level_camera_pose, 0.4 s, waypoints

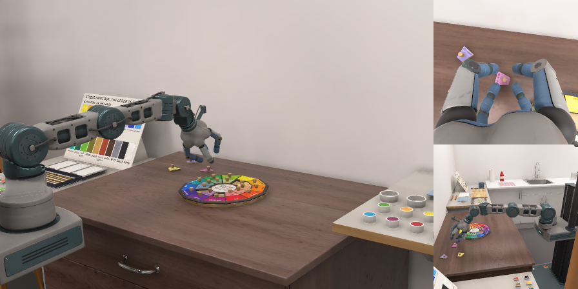R -59 588 2192, 34 78 52, 31 43 -85, 44, tips 0 -31 158, 31 0 157, 0 31 158, -31 0 158. Base. Camera 1508, -1 25 97, 100 5 0
R485647798534578552531543415044t500500500i500500500m500500500r500500500 B500500500

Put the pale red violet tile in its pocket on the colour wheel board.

R485648799535577553529545416044t500501500r501500500
